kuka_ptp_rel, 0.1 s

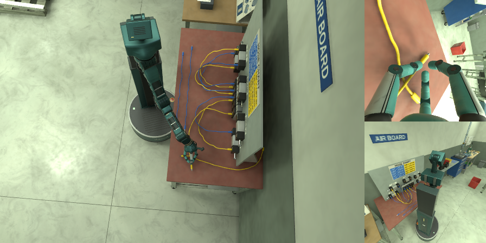R joints -16 25 58 27 -49 60, 656 157 41, 74 -13 -66, 17 -91 38, 16, tips 0 -16 153, 14 8 152, -14 8 153. Torso joints 762. Base. Camera 973 -48 2122, -29 10 -95, 25 97 3

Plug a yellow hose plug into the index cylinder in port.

PTP_REL {A1 0.26, A2 0.96, A3 -2.61, A4 1.05, A5 1.24, A6 -1.66}
